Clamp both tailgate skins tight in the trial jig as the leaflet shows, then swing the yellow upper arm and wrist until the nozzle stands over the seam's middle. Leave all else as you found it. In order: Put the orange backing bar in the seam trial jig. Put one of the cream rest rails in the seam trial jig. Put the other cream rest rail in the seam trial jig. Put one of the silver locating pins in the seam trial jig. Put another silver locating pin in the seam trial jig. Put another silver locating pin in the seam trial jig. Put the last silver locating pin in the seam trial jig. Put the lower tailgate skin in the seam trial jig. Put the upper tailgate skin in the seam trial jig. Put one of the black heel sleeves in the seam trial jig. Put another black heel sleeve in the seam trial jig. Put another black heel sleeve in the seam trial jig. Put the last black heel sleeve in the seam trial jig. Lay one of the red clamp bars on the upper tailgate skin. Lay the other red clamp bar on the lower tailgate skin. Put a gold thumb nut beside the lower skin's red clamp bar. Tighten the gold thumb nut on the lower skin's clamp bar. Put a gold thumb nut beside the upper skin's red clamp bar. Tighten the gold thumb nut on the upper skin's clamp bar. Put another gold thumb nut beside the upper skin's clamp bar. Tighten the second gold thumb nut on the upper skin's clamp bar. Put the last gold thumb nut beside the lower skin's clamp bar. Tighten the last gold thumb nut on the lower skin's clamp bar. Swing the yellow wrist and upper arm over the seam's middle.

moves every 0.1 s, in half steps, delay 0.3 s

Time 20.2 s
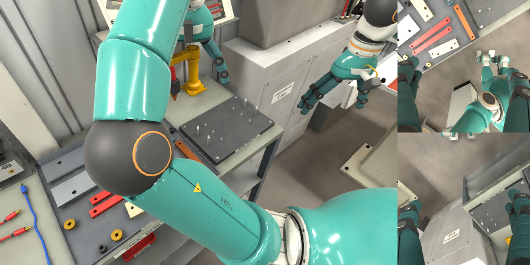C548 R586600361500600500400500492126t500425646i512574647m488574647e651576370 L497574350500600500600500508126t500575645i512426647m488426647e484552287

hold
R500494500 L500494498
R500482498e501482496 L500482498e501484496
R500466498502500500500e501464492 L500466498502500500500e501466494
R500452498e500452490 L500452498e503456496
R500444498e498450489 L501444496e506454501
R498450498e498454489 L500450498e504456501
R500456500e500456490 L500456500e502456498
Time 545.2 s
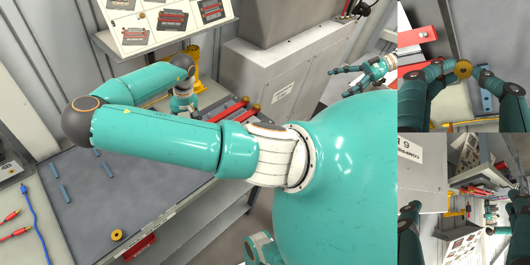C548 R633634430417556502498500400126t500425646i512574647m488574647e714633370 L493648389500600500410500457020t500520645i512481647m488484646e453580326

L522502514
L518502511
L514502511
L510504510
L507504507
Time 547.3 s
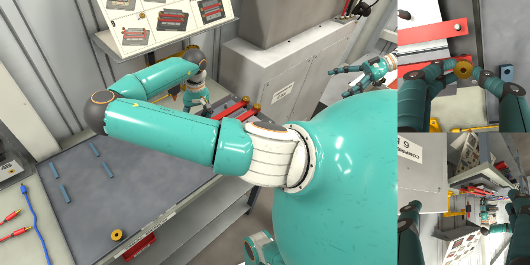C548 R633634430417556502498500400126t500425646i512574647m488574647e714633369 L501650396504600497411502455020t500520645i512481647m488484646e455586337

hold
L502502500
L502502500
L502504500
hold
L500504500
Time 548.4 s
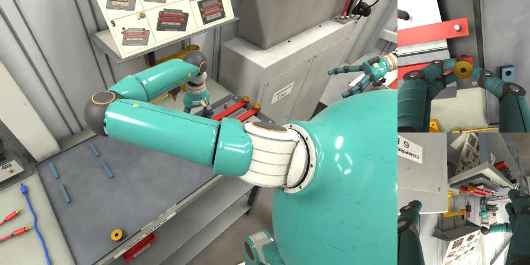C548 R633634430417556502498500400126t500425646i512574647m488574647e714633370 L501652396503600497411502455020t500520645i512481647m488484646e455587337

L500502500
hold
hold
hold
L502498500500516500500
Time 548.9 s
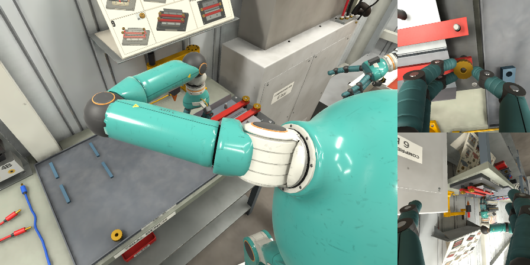C548 R633634430417556502498500400126t500425646i512574647m488574647e714633370 L501653396504600497411502455020t500520645i512482647m488484646e455587337

L502498500500536500500
L502498500500558500500e504496511
L502498500500574500500e504496511
L504498501500582500500e504500511
L504500501500582500500
L504500501500582500500
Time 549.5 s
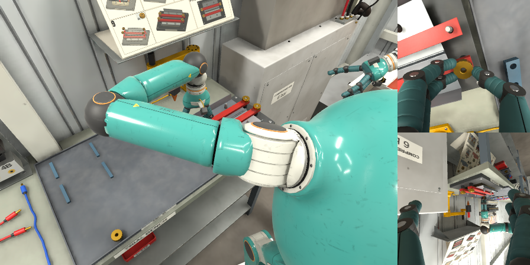C548 R633634430417556501498500400126t500425646i512574647m488574647e714633370 L501653396502600495400502493020t500520645i512482647m488484646e455587339

L504500501500582500500
L502500498500582500500
L502500498500582500500
L504500499500584500500
L502500498500582500500i500517493m500508497e500494502
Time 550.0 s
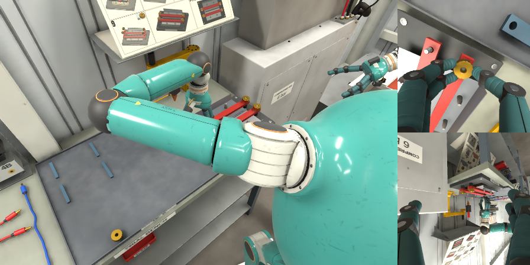C548 R633634430417556502498500400126t500425646i512574647m488574647e714633370 L502653396498600495419502559020t500520645i512482647m488484646e456588340

L503500496500582500500e498492498
L503500496500580500500e499496496
L503500496500580500500e499496494
L503500496500582500500e499498494
L503500496500582500500e497498493
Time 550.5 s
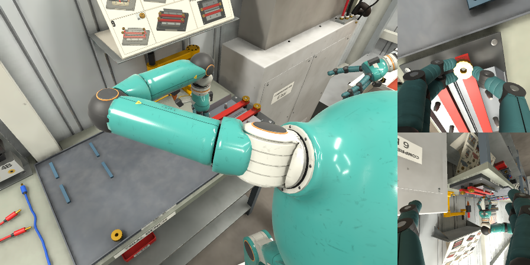C548 R633634430417556502498500400126t500425646i512574647m488574647e714633370 L502653395495600498492502600020t500520645i512482646m488484646e456587340

L503500496500584500500e497496493
L503500496500582500500
L503500496500582498500
L503500496500582498500
L501500496500582500500
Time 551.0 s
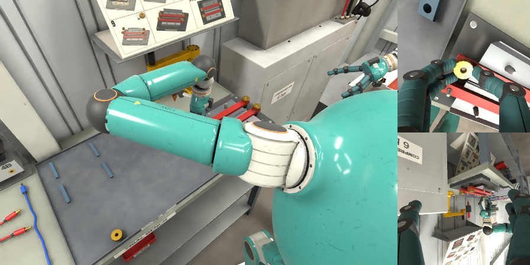C548 R633634430417556502498500400126t500425646i512574647m488574647e714633370 L502653394495600502564502577020t500520645i512482646m488484646e455586339

L501500496500582500500
L500500498500584500500
L500500498500582500500e497492491
L498500498500582500500e499490492
L498500498498582500500e497494491
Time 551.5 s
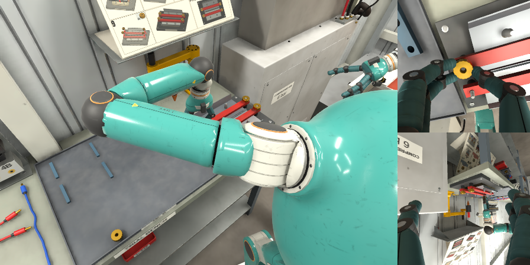C548 R633634430417556502498500400126t500425646i512574647m488574647e714633370 L502653394498600505598501518020t500520645i512481647m488484646e454586335

L498500498498582500500
L500500498500582500500
L500500498500582500500
L498500500500582498500
L498500500498582498500
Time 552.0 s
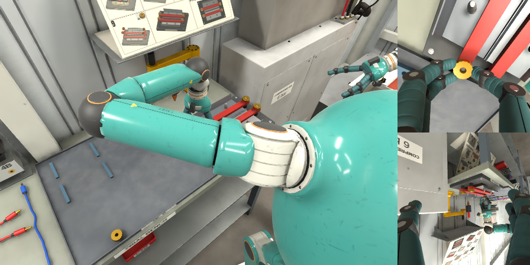C548 R633634430417556502498500400126t500425646i512574647m488574647e714633370 L501653394501600505582502443020t500520645i512481647m488484646e454584334

L500500500500582500500
L500500500500582500500e501496504
L502500500500582500500
L502500500500580500500
L502500500500566500500
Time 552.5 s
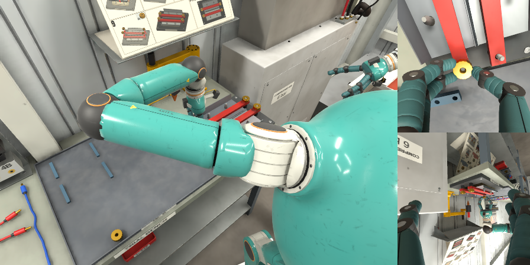C548 R633634430417556502498500400126t500425646i512574647m488574647e714633370 L501653395505600503519502402020t500519645i512481647m488483646e454584334

L502500500500548500500
L502500498500524500500
hold
hold
Lt500489496i500514495m500507498
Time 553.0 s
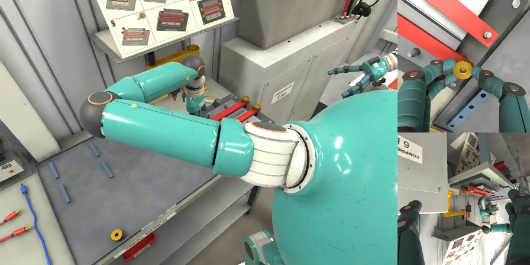C548 R633634430417556502498500400126t500425646i512574647m488574647e714633370 L501653395505600500461502408020t500520645i512481646m488484646e454585335

Lt500496499i500505499m500502500
Lt500501500i500499500m500499500
Lt500502500i500498500m500498500
L502502498t500503500i500497500m500497500
Lt500504500i500496500m500496500
Lt500506500i500495500m500492500
Lt500504500m500492500
Lm500495500
hold
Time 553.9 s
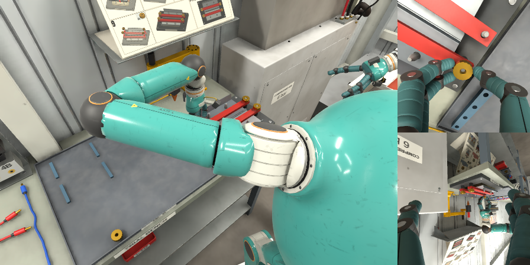C548 R633634430417556502498500400126t500425646i512574647m488574647e714633370 L501654395505600500461502408029t500524646i512477647m488479646e454585335

hold
Lm500501500
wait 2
L500500500500480500500
L500500502500456502500
L500500502500430502500
L502500500500410502500e500494500
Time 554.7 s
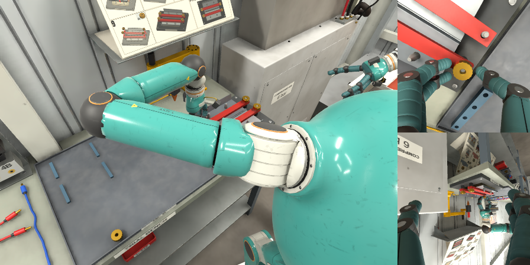C548 R633634430417556502498500400126t500425646i512574647m488574647e714633370 L501654395505600500466502406036t500527646i512474647m488474647e454585335

L500500498500402502500e500492500
L500498500500400500500
L500500500498400500500
L500500500498400500500
L502502500498400500500
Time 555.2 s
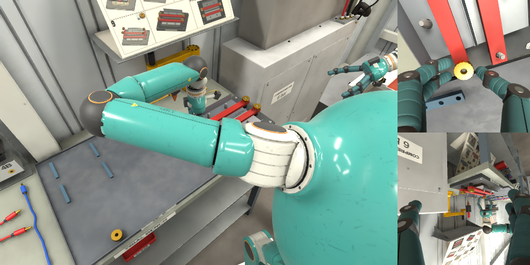C548 R633634430417556501498500400126t500425646i512574647m488574647e714634370 L501654395503600502545501411036t500527646i512474647m488474646e454585335

L502500502498400502500
L500500502498400502500e503498509
L500500500498400500500e501496504
L500500498498400500500e502498502
L500502498498400500500
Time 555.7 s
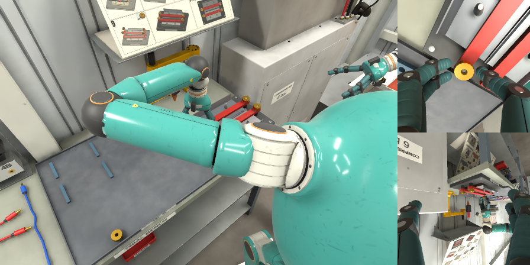C548 R633634430417556502498500400126t500425646i512574647m488574647e714633370 L501654395500600502599500484036t500527646i512474647m488474646e455585337

L500500502500400498500
L500504500498398498500
L500500502500400500500
L500502502500402500500
L500500500500400500500e500496502
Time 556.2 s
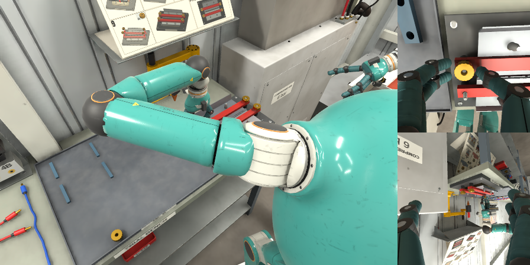C548 R633634430417556502498500400126t500425646i512574647m488574647e714633369 L501654395500600500564499577036t500527646i512474647m488474646e455586337

L500498500500400500500e500494502
L502496500500400500500e500498500
L500496500500400500500e502498500
L500500500500400500500e502500502
L500502500500400500500e500502502
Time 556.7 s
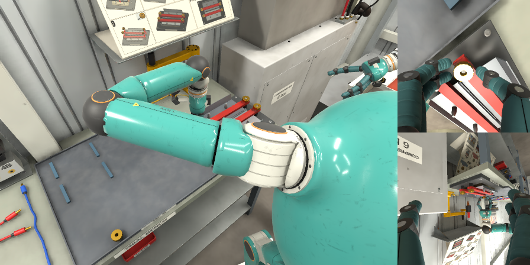C548 R633634430417556502498500400126t500425646i512574647m488574647e714633370 L502653395500600501485499599036t500527646i512474647m488474646e455586337

L502500500500400500500e500502502
L502500500500398500500e500502502
L500500500500400500500e500500500
L500502500500400500500
L500500500500400500500
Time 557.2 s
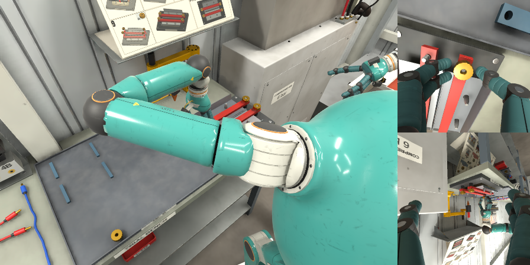C548 R633634430417556502498500400126t500425646i512574647m488574647e714633370 L502653395499600500411499545036t500527646i512474647m488474646e455586338

L500502498500402500500
L500498500500420500500
L500500500500444500500
L500500500500470500500
hold
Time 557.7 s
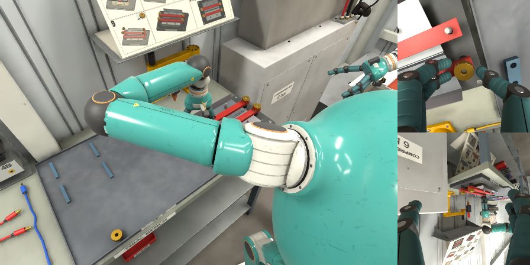C548 R633634430417556502498500400126t500425646i512574647m488574647e714633370 L501654395499600500408499460036t500527646i512474647m488474646e455587338

hold
Lt500496500i500505500m500504500
Lt500495500i500506500m500505500
Lt500495500
Lt500495500i500506500m500505500
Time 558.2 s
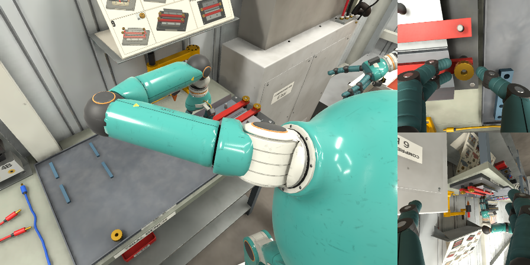C548 R633634430417556502498500400126t500425646i512574647m488574647e714633370 L501654395499600500414499448035t500527646i512474647m488474646e455587338

Lt500500499i500506500m500505500
Lt500501500i500506500m500505500
Li500501500m500505500
Li500502499m500501500
Lt500493498i500506498m500503499
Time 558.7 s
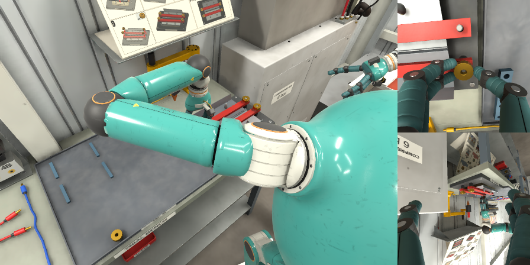C548 R633634430417556502498500400126t500425646i512574647m488574647e714633370 L501654395499600500414499448025t500524645i512482647m488481647e455587338

Lt500487495i500510496m500507497
Lt500487496m500508497
Li500510497m500508497
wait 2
L500500500500520500500
L500500500500546500500e500492500
L500500500500572500500
L500500500500590500500
L500500500500600500500
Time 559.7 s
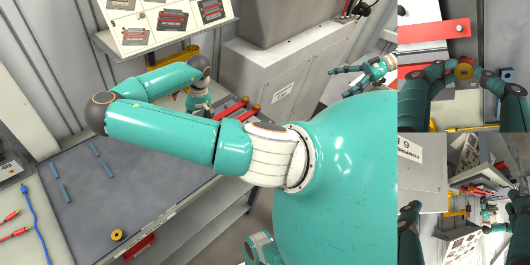C548 R633634430417556502498500400126t500425646i512574647m488574647e714633370 L501654395499600500407499463021t500522645i512484647m488483646e455586338

L500500500500602500500
L500500500500602500500
L500500502500602500500
L498500500500602500500e500494500
L498500500500602500500e500492498
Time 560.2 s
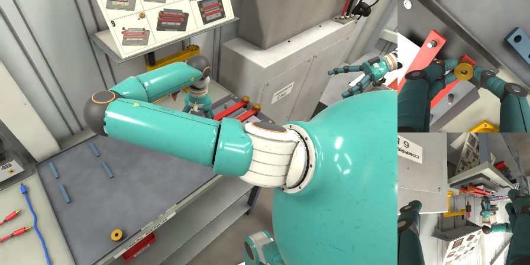C548 R633634430417556502498500400126t500425646i512574647m488574647e714633370 L502654395500600500414499550021t500522645i512483647m488483646e455587337

L500500500500602500500e500496500
L500500500500602500500e500498500
L500500500500602500500
L500500502500604500500t500488496i500511496m500509497
L500500500500602500500t500489496i500510496m500508497
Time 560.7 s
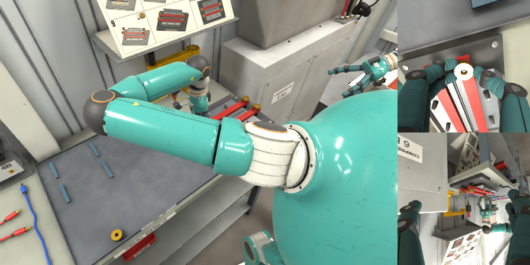C548 R633634430417556501498500400126t500425646i512574647m488574647e714634370 L502654395500600500482500598021t500522645i512483647m488483646e455586337

L500500500500600500500
L500500500500602500500e500494498
L500500500500602500500e500492498
L500500500500602500500m500507498
L500500500500602500500i500510497
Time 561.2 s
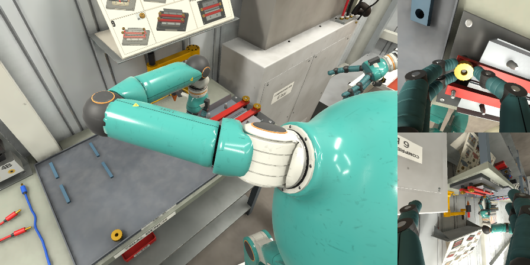C548 R633634430417556502498500400126t500425646i512574647m488574647e714633370 L501654395500600500571500571021t500522645i512483647m488483646e455586337

L500500500500600500500
L500498500500602500500
L500500500500602500500
L500500500500602500500
L500500500500600500500e500494502
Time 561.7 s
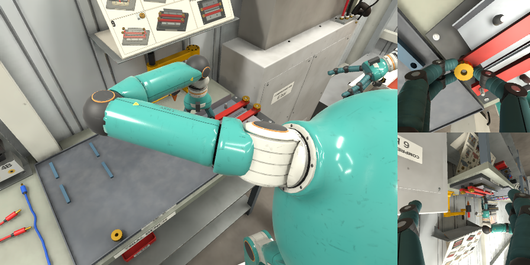C548 R633634430417556502498500400126t500425646i512574647m488574647e714633369 L501654395500600500599500483021t500522645i512483647m488483646e455586337

L500500500498602500500e500492502
L500498500498602500500
L500500502500602500500t500488496i500512496m500509497
L500500500500602500500t500489496i500510496m500508497
L500500500500598500500
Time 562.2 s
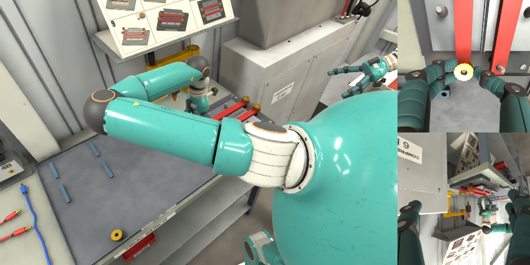C548 R633634430417556502498500400126t500425646i512574647m488574647e714633370 L501654395500600499543499410021t500522645i512483647m488483646e455585338

L500502500500580500500
L500502500500558500500
L498500500500532500500i500510497
hold
hold
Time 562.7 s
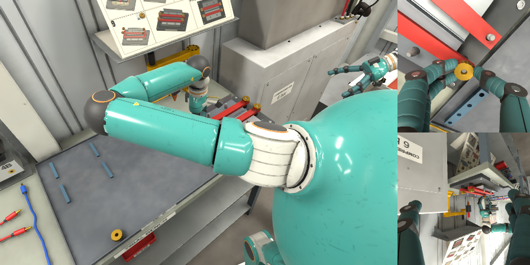C548 R633634430417556502498500400126t500425646i512574647m488574647e714633370 L501654395500600500456500410021t500522645i512484647m488484646e455586338

Lt500491497i500508497m500506498
Lt500497499i500503499m500502499
Lt500501500i500499500m500499500
Lt500502500i500498500m500498500
L500502500t500503500i500497500m500497500
Lt500504500i500496500m500496500
Lt500505500i500491499m500493500
Lt500502500i500493499
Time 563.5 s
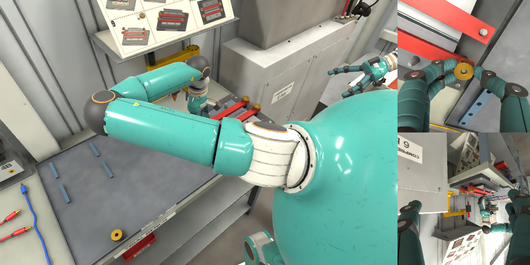C548 R633634430417556502498500400126t500425646i512574647m488574647e714633370 L501654395500600500452500412025t500523645i512481647m488482646e455586337

Li500496500
hold
Lm500499500
hold
hold
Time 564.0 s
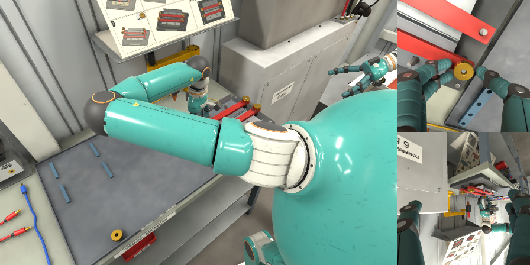C548 R633634430417556502498500400126t500425646i512574647m488574647e714633370 L501654395500600500452500412036t500527645i512474647m488474646e455586337

L500500500500480500500
L500500500500454500500e500494502
L500500502500428500500e500494502
L500498502500410500500e500498500
L500496502500402500500e500498498
L500502498500400498500e500500498
L500502498500400500500
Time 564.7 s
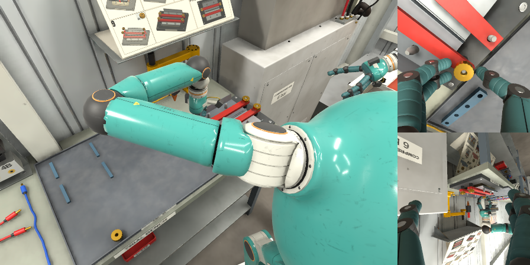C548 R633634430417556502498500400126t500425646i512574647m488574647e714633370 L501654395500600500491500400036t500527645i512474647m488474646e455585338

L502500498500398500500
L502496500500400500500
L500500498500400500500
L500500500500400500500
L500500500500400500500e500494500
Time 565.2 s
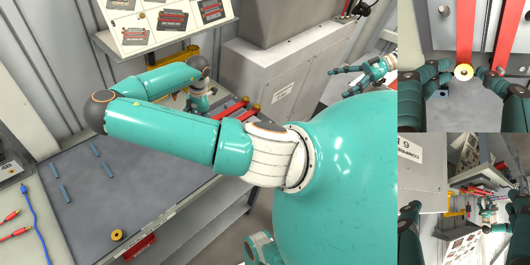C548 R633634430417556502498500400126t500425646i512574647m488574647e714633370 L501654395500600500576500435036t500527645i512474647m488474646e455586337

L500500502500398500500
L502498502500398500500
L502498500500400500500
L500498500500400500500
L500500500500400500500
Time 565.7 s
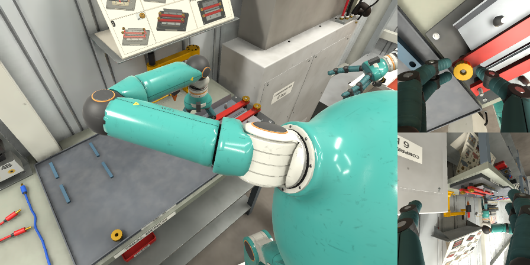C548 R633634430417556502498500400126t500425646i512574647m488574647e714633370 L502654395500600500597500524036t500527645i512474647m488474646e455586338

L500502500500398500500e502498502
L500502500500400502500e502496502
L500500500500400502500e500498502
L500502500500398500500
L498502500500398500500
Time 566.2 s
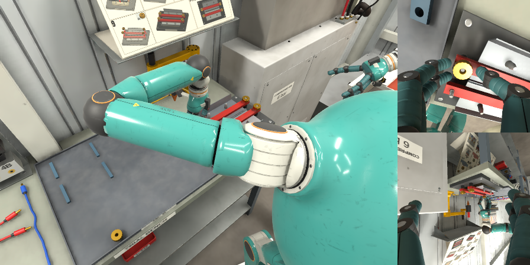C548 R633634430417556502498500400126t500425646i512574647m488574647e714633370 L502654395500600500537500593036t500527645i512474647m488474646e455586338

L498496500500400500500
L500500498500400500500
L500500500500400500500
L498500500500400500500e500494498
L498502500500400500500
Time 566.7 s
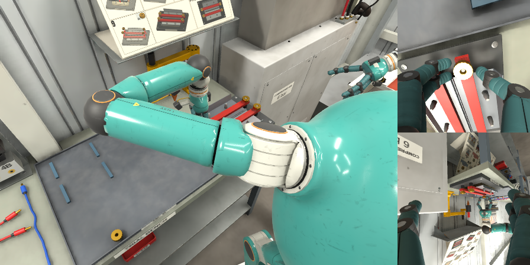C548 R633634430417556502498500400126t500425646i512574647m488574647e714633370 L502654395499600500446500584036t500527645i512474647m488474646e455587338

L500500500500398500500
L502502498500400500500
L500498500500402500500
L500498500500420500500
L500498500500444500500
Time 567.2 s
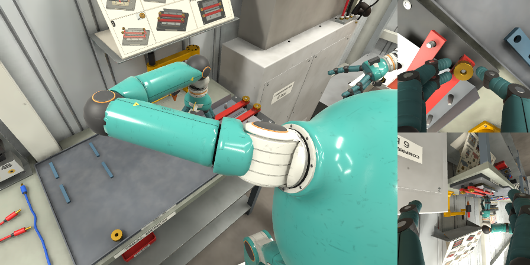C548 R633634430417556502498500400126t500425646i512574647m488574647e714633369 L501654395500600499400500505036t500527645i512474647m488474646e455587338

L500500500500470500500
L500500500500490500500
hold
hold
L500502502t500496500i500506500m500505500
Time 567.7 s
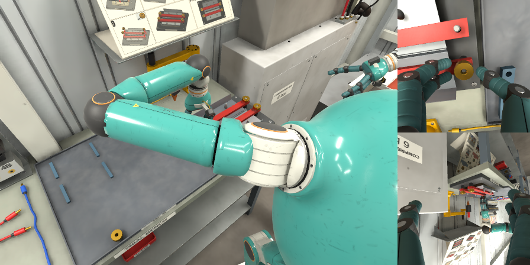C548 R633634430417556502498500400126t500425646i512574647m488574647e714633370 L501654395500600499412500452036t500527645i512474647m488474646e455587337

L500504502
Lt500496500
Lt500496500i500506499m500505500
Lt500496500i500506500m500504500
Lt500501500m500504500
Li500499500m500505500
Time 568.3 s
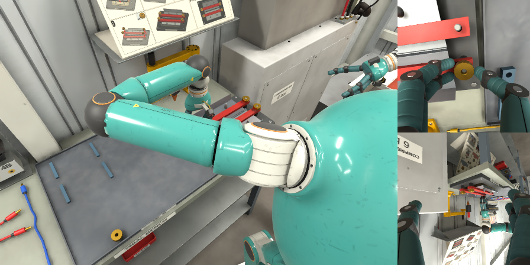C548 R633634430417556502498500400126t500425646i512574647m488574647e714633370 L501654395500600499412500453028t500524645i512479647m488479646e455587338

Li500499499
L500502500500504500500t500499500i500502499m500499500e500492500
L500500500500520500500t500493498i500507498m500503498
L500500500500542500500t500490497i500509498m500506498
L500500502500570500500t500492498
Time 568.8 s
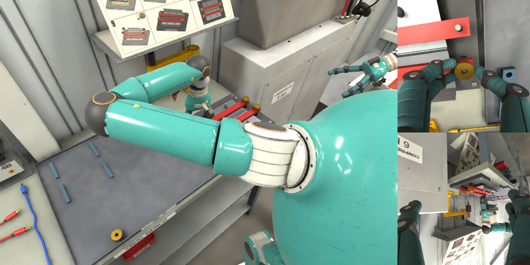C548 R633634430417556502498500400126t500425646i512574647m488574647e714633370 L501654396500600499411500454025t500524645i512481646m488483647e455587338

L500500502500590500500t500491497i500508498m500507498
L500500500500600500500t500489496i500509497m500508497
L500500500500602500500t500488496i500511497m500509497
L500500502500600500500t500487496i500511496
L500500502500600500500i500512496m500510497e500492500
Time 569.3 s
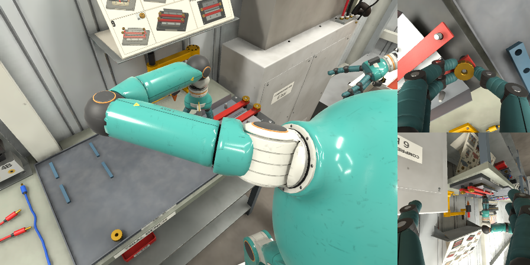C548 R633634430417556502498500400126t500425646i512574647m488574647e714633369 L502654395500600499404500529021t500522645i512483646m488484646e455587338

L500500502500602500500t500486495i500513495m500511496
L500500502502602500500t500485495
L500500502502600500500t500486495
L500500502500602500500
L500500502500602500500
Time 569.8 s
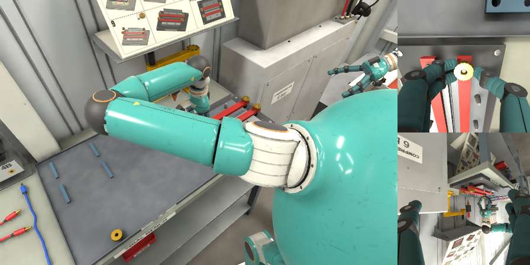C548 R633634430417556502498500400126t500425646i512574647m488574647e714633369 L502654395499600500458500591021t500521645i512483647m488484646e455586338

L500500502500600500500
L499500504500600500500e498494500
L499500504500600500500
L499500504502600498500
L501500504502602498500
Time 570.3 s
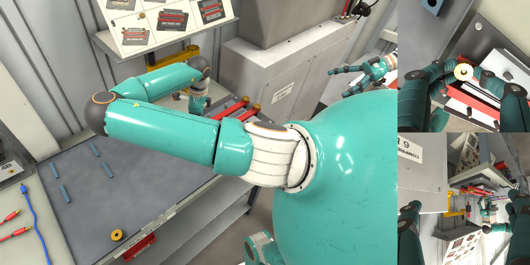C548 R633634430417556501498500400126t500425646i512574647m488574647e714633369 L502654395500600500558500582021t500521645i512483646m488483646e455586338

L501500504500600500500
L501500504500600500500
L501500504500602500500e500494500
L502500502502602498500e500494500
L501502504500602498500e500498500
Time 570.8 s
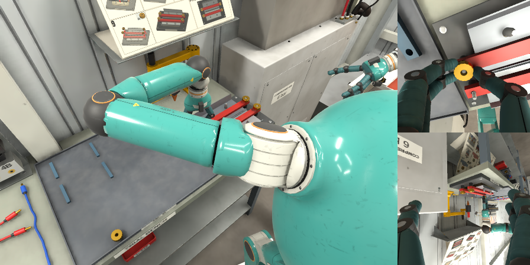C548 R633634430417556502498500400126t500425646i512574647m488574647e714633370 L501654395500600500599500510021t500521645i512483646m488483646e455587338

L502500502500600500500e500502502
L501502504500600500500e501498504
L504500503500600500500
L502500502500600498500
L502502502500600498500
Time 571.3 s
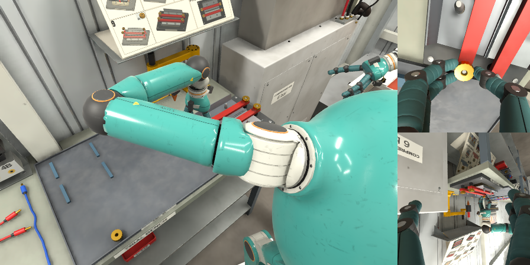C548 R633635430417556501498500400126t500425646i512574647m488574647e714634370 L501654395500600500566500425020t500522645i512484646m488484646e455586338

L502502502500600500500
L502502502500598500500
L502500500500580500500
L500500500500558500500e500494500
L500500500500532500500
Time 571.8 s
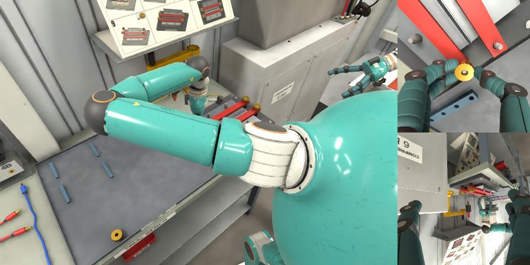C548 R633634430417556502498500400126t500425646i512574647m488574647e714633370 L501655395500600499471499404021t500522645i512484646m488484646e455586338

hold
hold
Lt500488496i500509497m500508497
Lt500496499i500503499m500503499
Lt500501500i500499500m500499500
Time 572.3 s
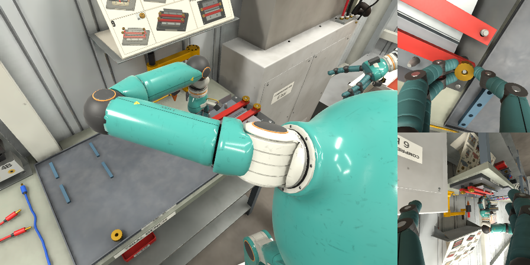C548 R633634430417556502498500400126t500425646i512574647m488574647e714633370 L501654395500600499453499412024t500524645i512483646m488483646e455586338

Lt500502500i500498500m500498500
Lt500503500i500497500m500497500
Lt500504500i500496500m500496500
Lt500505500i500491500m500492500
Lt500502500i500493500
hold
Lt500499500
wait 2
